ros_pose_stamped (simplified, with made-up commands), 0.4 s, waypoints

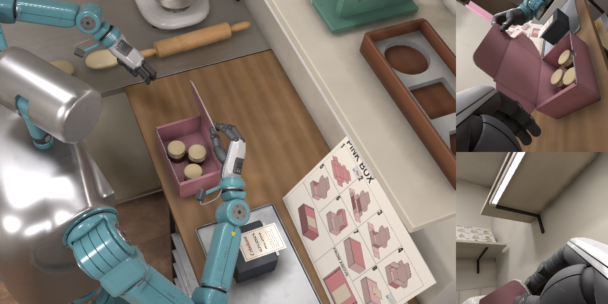R 449 -37 1155, 7 99 -11, 71 3 71, 0, tips 21 43 124, 20 56 126, 5 49 124. L 408 291 1061, 30 -6 -95, -35 92 -17, 36, tips 15 -21 124, 21 -72 125, 4 -72 125. Base. Camera -64 -740 2353, 35 44 -83, 83 -55 6
right_pose: {position: {x: 0.4489, y: -0.0367, z: 1.1545}, orientation: {x: -0.308, y: -0.678, z: -0.626, w: 0.230}}
right_gripper: {position: 0.0000}
right_thumb: {thumb_x: 0.0206, thumb_y: 0.0426, thumb_z: 0.1238}
right_index: {index_x: 0.0203, index_y: 0.0559, index_z: 0.1262}
right_middle: {middle_x: 0.0050, middle_y: 0.0493, middle_z: 0.1239}
left_pose: {position: {x: 0.4077, y: 0.2910, z: 1.0611}, orientation: {x: -0.189, y: 0.970, z: -0.060, w: 0.142}}
left_gripper: {position: 0.0363}
left_thumb: {thumb_x: 0.0150, thumb_y: -0.0211, thumb_z: 0.1240}
left_index: {index_x: 0.0212, index_y: -0.0724, index_z: 0.1252}
left_middle: {middle_x: 0.0041, middle_y: -0.0725, middle_z: 0.1251}
base: {forward: 0.0000, left: 0.0000, turn_left: 0.000}

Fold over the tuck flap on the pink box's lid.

right_pose: {position: {x: 0.4383, y: -0.0345, z: 1.1465}, orientation: {x: -0.264, y: -0.716, z: -0.623, w: 0.172}}
right_gripper: {position: 0.0004}
right_thumb: {thumb_x: 0.0156, thumb_y: 0.0704, thumb_z: 0.1096}
right_index: {index_x: 0.0193, index_y: 0.0293, index_z: 0.1127}
right_middle: {middle_x: 0.0050, middle_y: 0.0441, middle_z: 0.1210}
left_pose: {position: {x: 0.4087, y: 0.2914, z: 1.0604}, orientation: {x: -0.187, y: 0.970, z: -0.059, w: 0.140}}
left_gripper: {position: 0.0364}
left_thumb: {thumb_x: 0.0149, thumb_y: -0.0211, thumb_z: 0.1240}
left_index: {index_x: 0.0216, index_y: -0.0731, index_z: 0.1256}
left_middle: {middle_x: 0.0041, middle_y: -0.0726, middle_z: 0.1250}
base: {forward: -0.0001, left: -0.0001, turn_left: 0.000}
